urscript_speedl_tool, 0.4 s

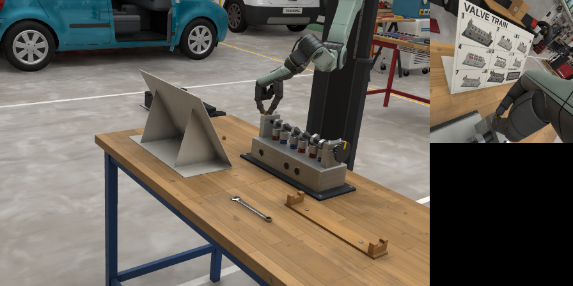R 216 502 1716, 0 100 0, -95 0 30, 0, tips 20 44 148, 22 70 150, 8 54 76, -14 52 67. Base. Camera 1549, 2 35 94, 100 -7 0

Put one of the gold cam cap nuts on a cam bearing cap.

speedl(in_tool([0.002, 0.001, 0.000, 0.00, 0.01, 0.35]), a=5)
rq_move(255)
set_thumb([0.000, 0.000, 0.000])
set_index([0.000, 0.000, 0.000])
set_middle([0.000, 0.000, 0.000])
set_ring([0.000, 0.000, 0.000])
set_base([0.000, 0.000, 0.000])
